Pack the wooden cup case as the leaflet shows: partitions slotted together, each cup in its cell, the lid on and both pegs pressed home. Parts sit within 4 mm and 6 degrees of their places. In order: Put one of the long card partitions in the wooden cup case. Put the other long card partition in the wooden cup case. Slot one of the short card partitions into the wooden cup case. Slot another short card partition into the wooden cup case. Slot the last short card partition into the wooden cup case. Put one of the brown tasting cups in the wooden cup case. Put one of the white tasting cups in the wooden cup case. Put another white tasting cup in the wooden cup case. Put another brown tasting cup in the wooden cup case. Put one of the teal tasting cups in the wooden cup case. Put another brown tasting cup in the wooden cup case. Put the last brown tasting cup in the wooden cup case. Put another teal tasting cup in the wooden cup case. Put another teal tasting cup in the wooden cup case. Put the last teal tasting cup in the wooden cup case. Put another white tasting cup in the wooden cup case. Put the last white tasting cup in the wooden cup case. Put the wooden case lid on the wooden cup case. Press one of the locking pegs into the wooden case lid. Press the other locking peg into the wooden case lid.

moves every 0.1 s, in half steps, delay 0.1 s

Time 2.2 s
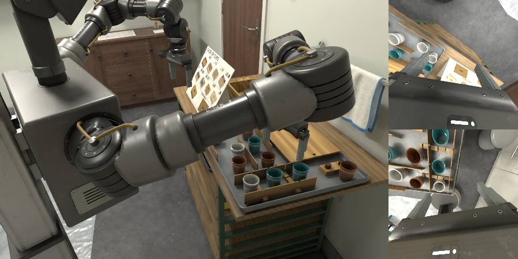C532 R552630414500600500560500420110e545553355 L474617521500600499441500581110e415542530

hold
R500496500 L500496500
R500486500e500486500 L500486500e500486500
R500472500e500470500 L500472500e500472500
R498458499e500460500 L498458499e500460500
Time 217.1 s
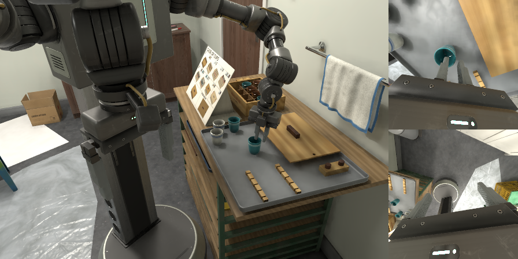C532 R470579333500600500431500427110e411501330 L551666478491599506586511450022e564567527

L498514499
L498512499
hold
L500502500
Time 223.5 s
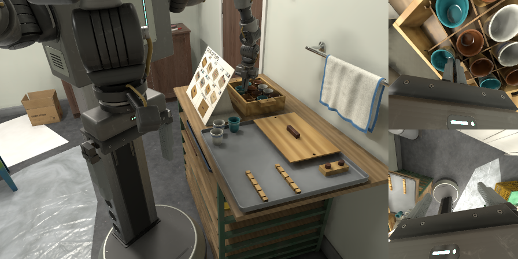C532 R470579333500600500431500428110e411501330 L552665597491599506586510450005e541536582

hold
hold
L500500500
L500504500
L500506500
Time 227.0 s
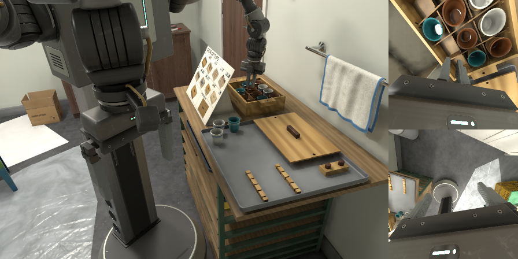C532 R470579333500600500431500428110e411501330 L557653579491599506586510450015e537528585

L532496412500500500500
L534498408
L533500410500500500503
L529500409
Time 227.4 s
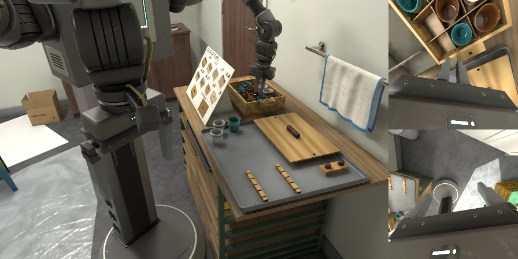C532 R470579333500600500431500428110e411501330 L565652559491599506586511450015e543533579

L520500410
L505500414
L487500417
L467502430
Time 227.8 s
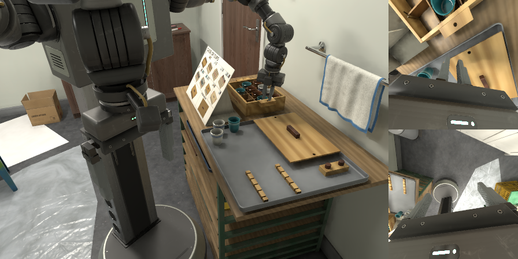C532 R470579333500600500431500428110e411501330 L569652540491599506586511450018e550540572

L450502443
L437502458500500500505
L434504470500500500503
L435504481
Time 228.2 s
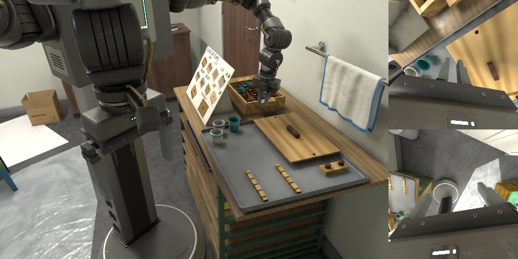C532 R470579333500600500431500428110e411501330 L559653527491599506586511450018e553544567

L439502486
L443504489
L447506490e504506493
L449508489e507508490
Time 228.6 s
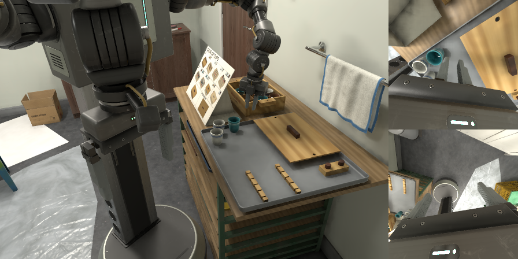C532 R470579333500600500431500428110e411501330 L546654523491599506586510450021e553546567

L456510487
L465520492
L476530497500500500504
L487534500
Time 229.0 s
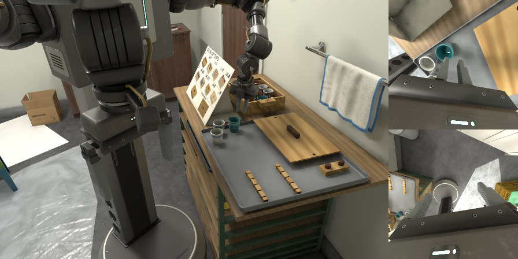C532 R470579333500600500431500428110e411501330 L536656521491599506586511450021e554549564

L496532501
L498530501
L499526502500500500497
L500522500
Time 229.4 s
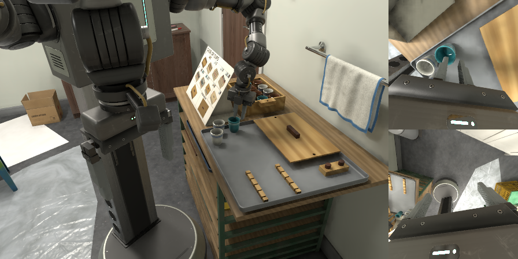C532 R470579333500600500431500428110e411501330 L535664521491599506586511450025e554553562

L499520498
L500516500
L499512502
L500506500
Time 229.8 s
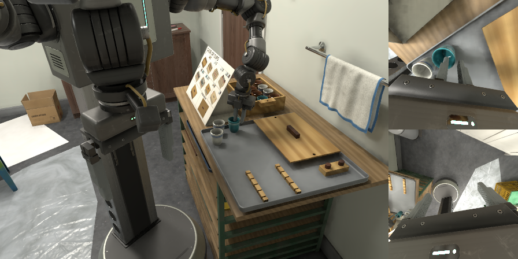C532 R470579333500600500431500428110e411501330 L535668521491599506586511450022e555556560

hold
hold
L500500500
L500500500500500500478
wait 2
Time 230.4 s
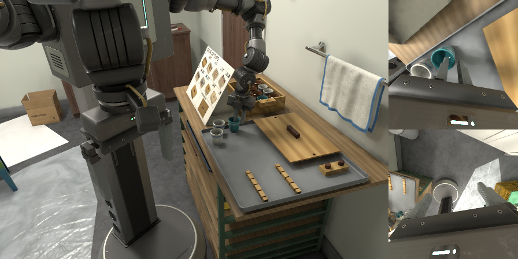C532 R470579333500600500431500428110e411501330 L535669521491599506586511450022e555556560

hold
hold
hold
hold
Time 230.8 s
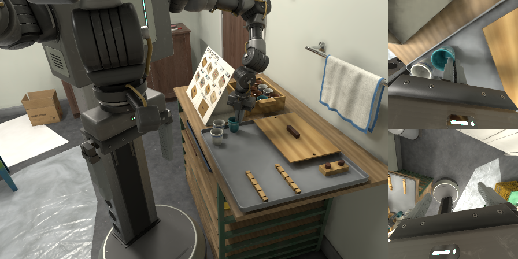C532 R470579333500600500431500428110e411501330 L535669521491599506586511450005e555556560

hold
L500490500
L500480500
L500470500
L498462501
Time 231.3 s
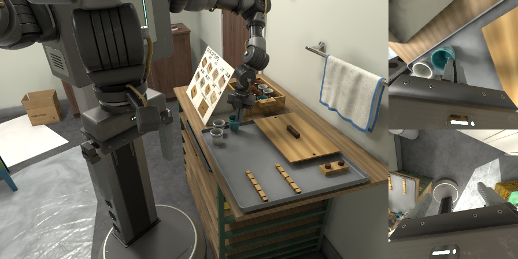C532 R470579333500600500431500428110e411501330 L535665521491599506586510450005e554554561

L499454502
L500448500
L500440500
L506434502
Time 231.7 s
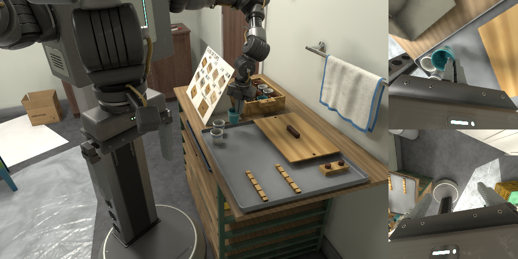C532 R470579333500600500431500428110e411501330 L535656521491599506586510450005e554550564

L527442506
L553456512
L576476516
L590490520
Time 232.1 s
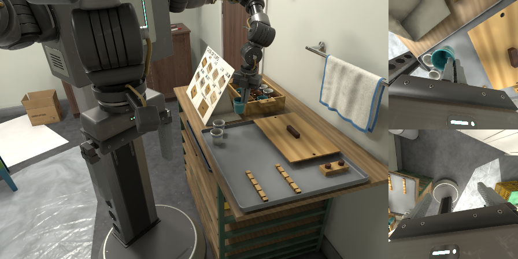C532 R470579333500600500431500428110e411501330 L545644523491599506586511450005e551541570

L593496523
L593498530
L578498548
L562498566
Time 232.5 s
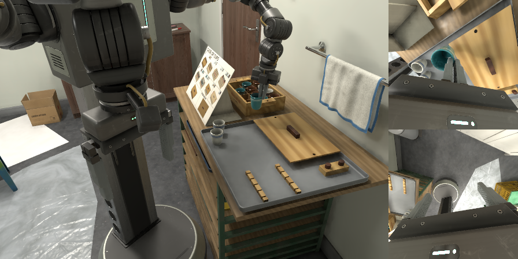C532 R470579333500600500431500428110e411501330 L563644529491599506586511450005e551539570

L532500581
L507500588
L489500586
L480500582
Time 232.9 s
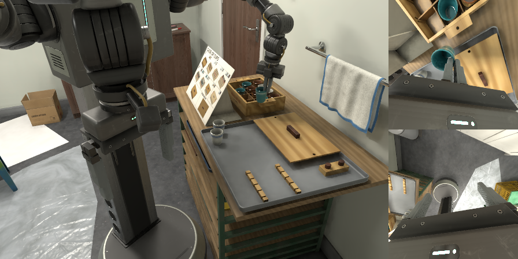C532 R470579333500600500431500427110e411501330 L568644546491599506586511450005e546535576

L475500578
L472498573e463476533
L473498569
L474498565
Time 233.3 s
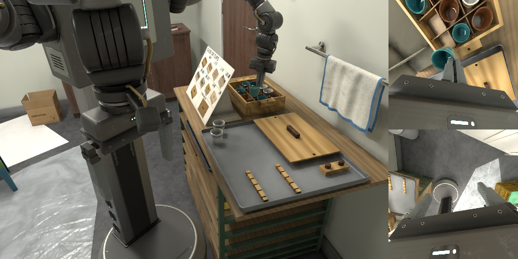C532 R470579333500600500431500428110e411501330 L563644563491599506586511450005e539529583

L477498564
L479500558
L480504554
L482512547
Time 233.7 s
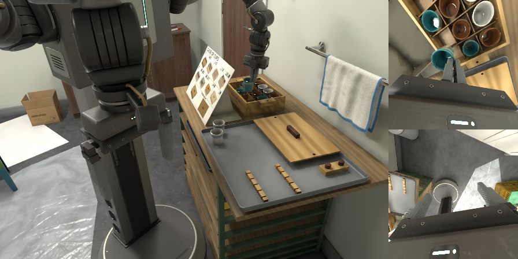C532 R470579333500600500431500428110e411501330 L558644576491599506586511450005e533524587

L489528530
L494542513
L501544504
L500542500
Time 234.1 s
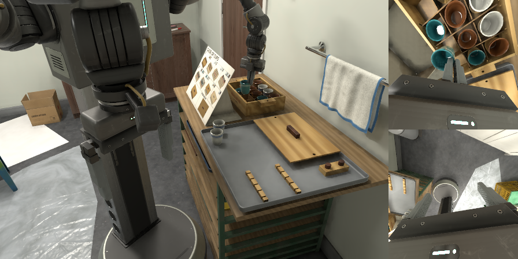C532 R470579333500600500431500428110e411501330 L556651582491599506586511450005e534525587

L500536500
L499532498500500500500
L499528498
L498526499
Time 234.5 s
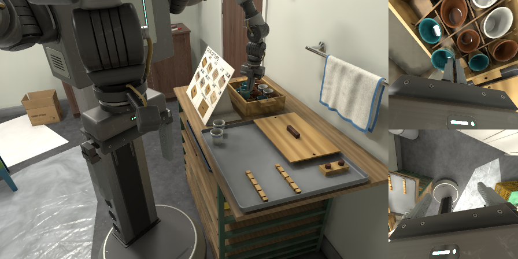C532 R470579333500600500431500428110e411501330 L556659581491599506586511450005e539531583

L500522500
L500520500
L498514499
L498510499
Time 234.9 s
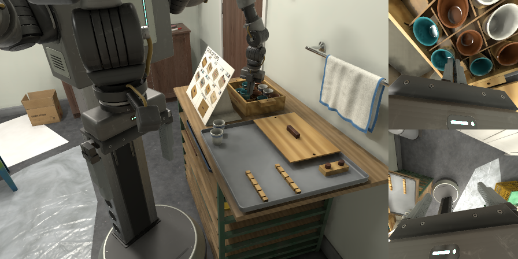C532 R470579333500600500431500428110e411501330 L556664582491599506586511450005e541535581

L498506499
hold
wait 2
L500500500
L502502501
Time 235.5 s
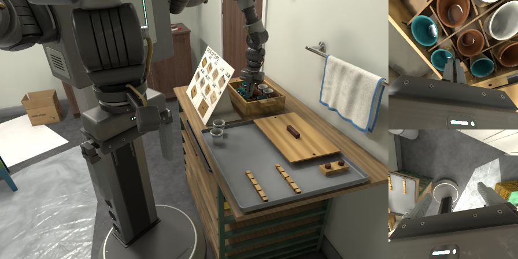C532 R470579333500600500431500428110e411501330 L556665581491599506586511450005e542536580

L500506500
L500508500
L500506500
L498506499
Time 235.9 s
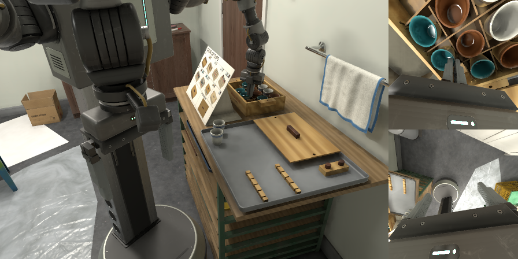C532 R470579333500600500431500428110e411501330 L556667582491599506586511450005e543537579

L498506499
L500504500
hold
L500500500
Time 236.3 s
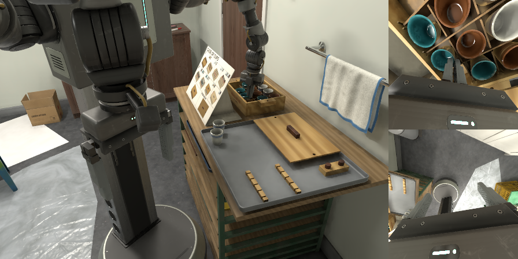C532 R470579333500600500431500428110e411501330 L556668582491599506586511450005e543538579

hold
hold
L500500500500500500514
L500500500500500500510
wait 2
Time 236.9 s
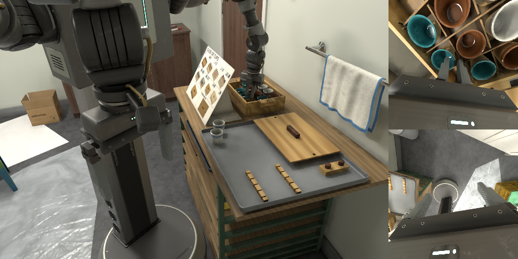C532 R470579333500600500431500428110e411501330 L556668582491599506586511450019e543538579

hold
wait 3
L500490500
L499480502
L499472502
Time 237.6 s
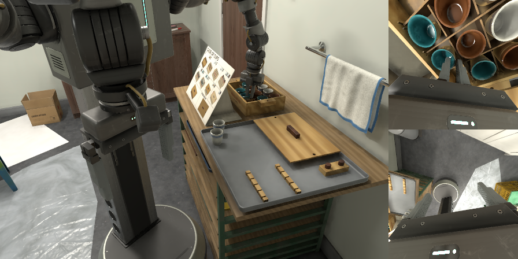C532 R470579333500600500431500428110e411501330 L556667582491599506586511450015e543538579

L498466499
L501458496
L503454488
L511458470500502500500
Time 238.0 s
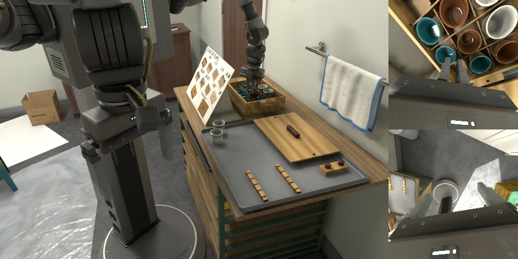C532 R470579333500600500431500428110e411501330 L556660582491599506586511450015e539532583

L519468451500504500500
L523482436
L528494425500504500500
L531500417499504502500
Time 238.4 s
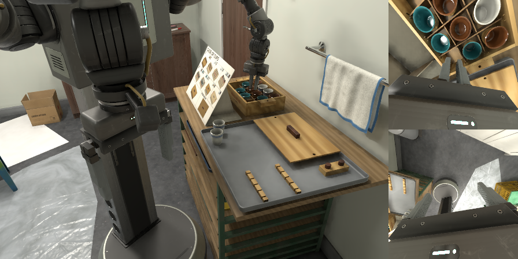C532 R470579333500600500431500428110e411501330 L560653572492599506585510448015e538529584

L533502416499504502504
L534500412500506500500
L530500413
L525498409500506500500e538526455
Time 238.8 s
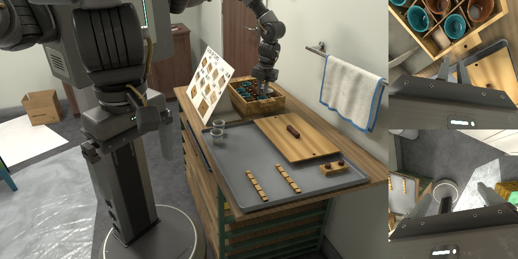C532 R470579333500600500431500428110e411501330 L567653554491599506583511445019e545536578

L519498408500506500500e539522451
L498502410500506500500
L471504414500508500500
L445502432500508500500
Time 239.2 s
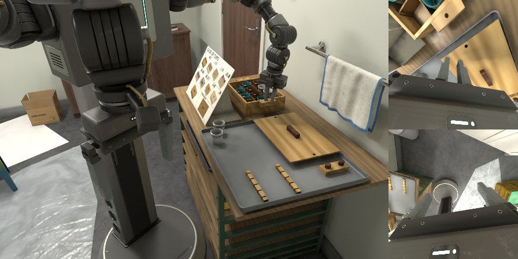C532 R470579333500600500431500428110e411500330 L569653532492599507580511441019e554542566

L429502450500508500500
L422502468500508500500
L419502478500508500504
L421502485500506500500
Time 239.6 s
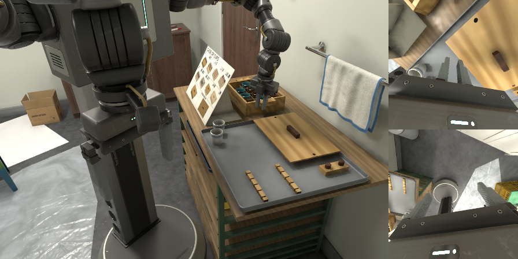C532 R470579333500600500431500428110e411500330 L556653522492599507577510437019e555545564

L425502486499504502500
L427502485499504502500e508512486
L432502484500506500500
L438500486500506500500
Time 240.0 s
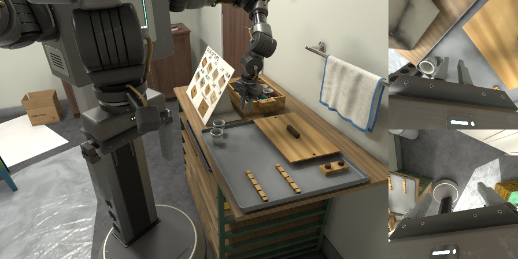C532 R470579333500600500431500428110e411501330 L540654519492599508574511434023e556547562

L439502488499504502500
L445502490499504502500
L448502491500504500503
L452506492500504500500
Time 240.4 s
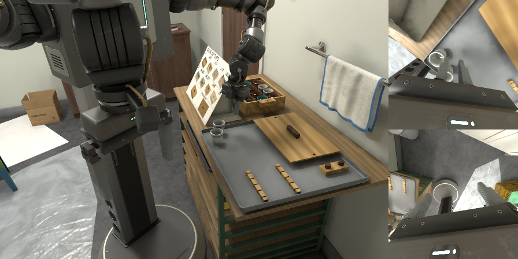C532 R470579333500600500431500428110e411501330 L526654516492599508572511431023e557552558

L454512493
L466522496500502500500
L479530500500502500503
L491532502500502500496
